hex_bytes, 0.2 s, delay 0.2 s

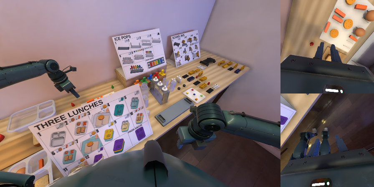R 192 457 161, 0 100 0, 100 0 8, 50. L -393 455 451, 14 99 10, 75 -4 -66, 23. Base. Head 6 45. Camera 580, 0 70 71, 100 0 0

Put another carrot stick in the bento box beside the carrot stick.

8008008008008008008A88577DD92480180F872CA3800800800800800
